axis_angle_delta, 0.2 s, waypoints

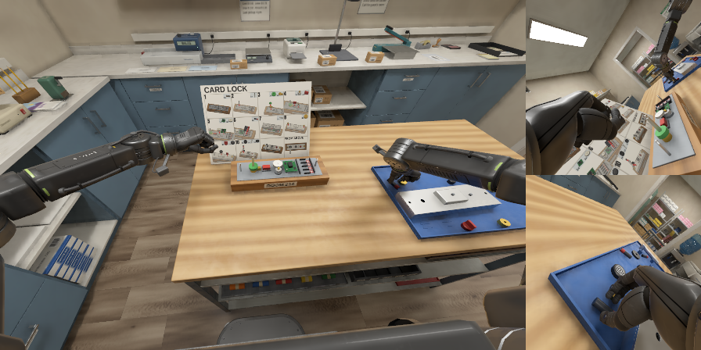R 527 -531 32, 1 -5 -100, 26 -96 5, 20, tips 13 23 105, 20 56 106, 5 56 105, -8 34 56, -18 33 50. L 596 106 171, 29 -62 -73, -24 69 -68, 0, tips 29 -54 85, 17 -35 54, 4 -34 54, -8 -32 49, -19 -32 46. Base. Head -5 48. Camera 133 -8 548, 66 -6 -75, -9 -100 0

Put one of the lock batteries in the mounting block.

right position: -0.1 0.1 -0.7; gripper: 2.0; thumb: 0.0 0.0 0.0; middle: 0.0 0.0 0.0; ring: 0.0 0.0 0.0; little: 0.0 0.0 0.0
left position: 0.0 0.0 0.0; rotation: -1.00 -0.05 -0.06 0.1; thumb: 0.0 -0.1 0.0; index: 0.0 0.0 0.0; middle: 0.0 0.0 0.0; ring: 0.0 0.0 0.1; little: 0.0 0.1 0.0
base: 0.0 0.0 0.0
